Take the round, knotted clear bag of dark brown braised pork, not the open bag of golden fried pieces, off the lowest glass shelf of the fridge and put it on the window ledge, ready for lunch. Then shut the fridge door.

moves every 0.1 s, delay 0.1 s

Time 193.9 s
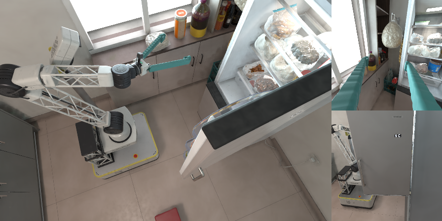C566 R511722455566529569570509429190e313687373

hold
R505502499499500500500
R512505497498501499500
R523509494496501499500
R533513491495502499500
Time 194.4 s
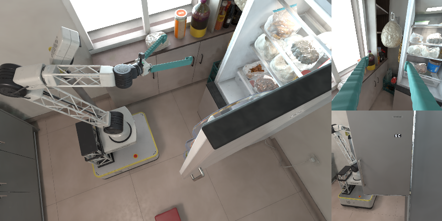C566 R514723454567530568570507429190e315687372

R546518489494503499500
R552521487494504500494
R557524486495505501500
R557523485496506502493
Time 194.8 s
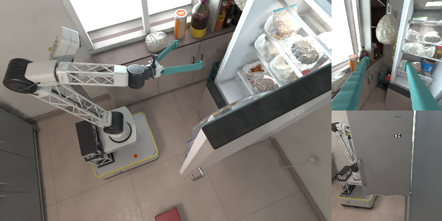C566 R534731450569536563567501426184e331680374

R557523485496507502500
R557523485497507503493
R557523485498507503500
R557524485498507503493
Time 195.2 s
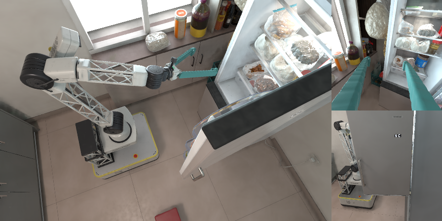C566 R558741443571542556561501421172e354673376

R557523485497507502500
R557523486497507502494
R556524486498507502500
R557523486498507502500
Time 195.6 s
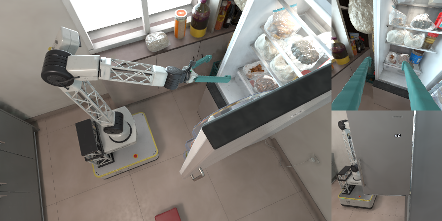C566 R583751437573548548555500416161e378669377

R557524487498507502500
R557524488498507503500
R557524489498507502500
R557524491498506502503
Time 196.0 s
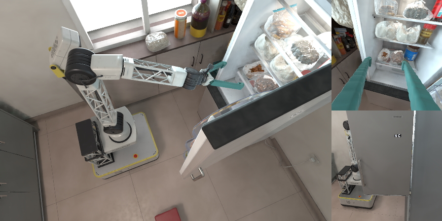C566 R607762432574554540548501412161e403669379

R556525493498506502503
R557526495499505502503
R556526499499505501503
R556528501499505501503
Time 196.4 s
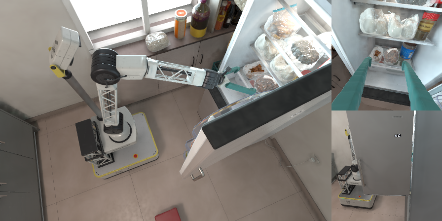C566 R631773429574558534542501409163e428672382

R550526504499504501495
R543524504499503501500
R532518504499502500500
R522513504500502499505
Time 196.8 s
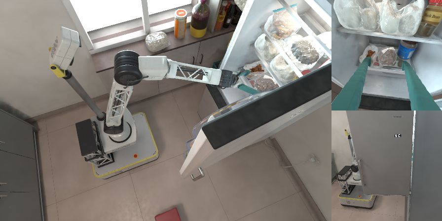C566 R651785430573562530537500407164e451679385

R512506503500501499500
hold
hold
hold
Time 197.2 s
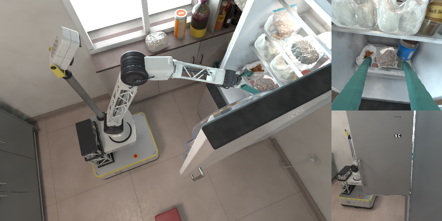C566 R656787431573562529536500407159e458681386

hold
R504506502
R508514504
R514523507
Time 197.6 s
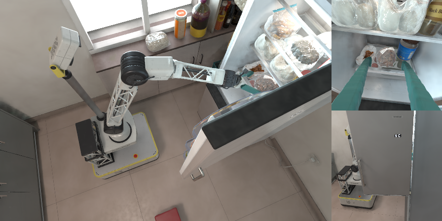C566 R657789431573562529536500407159e458682386

R517526509
R521526510
R522520509
R523515509
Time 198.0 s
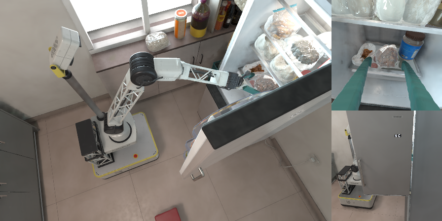C566 R665799435573562528536500407159e468686389

R523511510
R523507510
R523503510
R523502510
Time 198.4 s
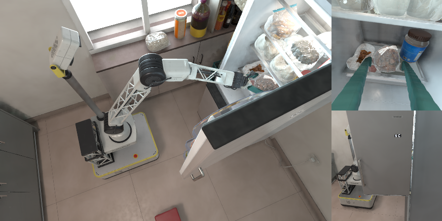C566 R675804439573562528536500407159e478691391

R522502509500500499460
R520502508500500499460
R515501506501500499460
R509502504
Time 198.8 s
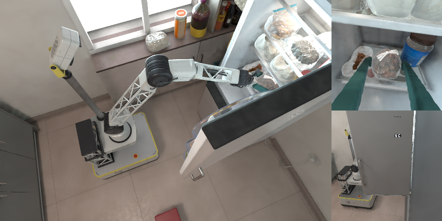C566 R683805443573563528537500407159e486696393

R503499501500500499460
R501500500500500499460
R500500500500500499490
R501501500500500499490
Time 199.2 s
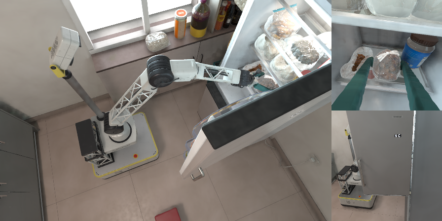C566 R685805443573562529537500407139e488697394

R500500500500500500490
R501501500500500500490
R501500500500500500490
R501501500500500500490
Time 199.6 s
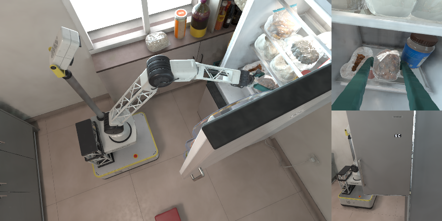C566 R685805443573562529537500407136e487697393

R501501500500500500490
R500498500500500500490
R498491499500500500490
R493483498500500500490
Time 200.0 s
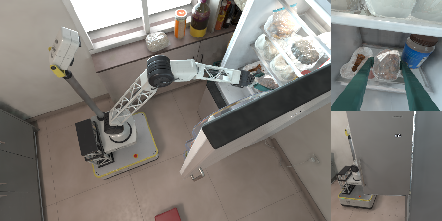C566 R684804443573562529537500407132e487697393

R486474495500500499490
R474473490500500499490
R461480485500499500500
R451487482
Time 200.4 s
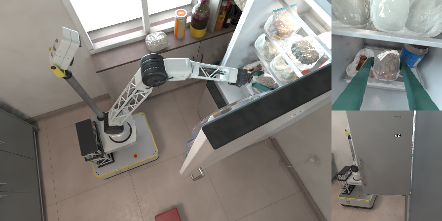C566 R677796440574561529537500407131e480692392

R447491481499498502490
R446494480499498502490
R445495479500498502490
R446494481500498502490
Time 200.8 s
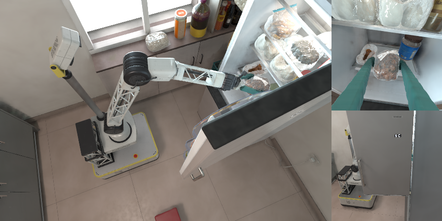C566 R655793431574560530539500408128e461683387

R449495482499498502490
R454496483
R461496486500499502500
R471498490500499502490
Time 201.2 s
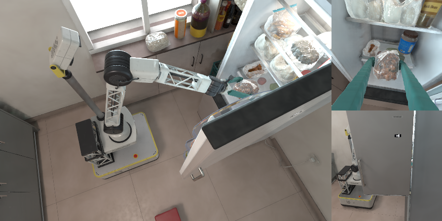C566 R634791424573560532540500408126e441676382

R480498492499499502490
R488499496499499502490
R495499499500499501490
R499500500500500501490
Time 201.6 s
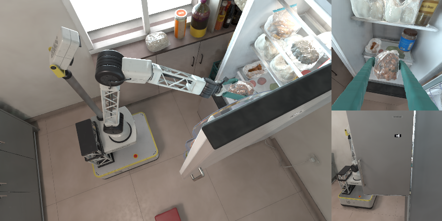C566 R626790421572561533541500409123e433673381

R500499500500500500490
R499498500500500500490
hold
hold
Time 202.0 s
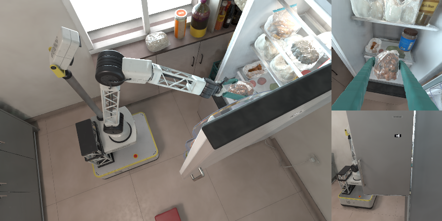C566 R626790421572562533541500409122e433673381

hold
R493499503500499499500
R485499507500497499500
R474499511500495500500
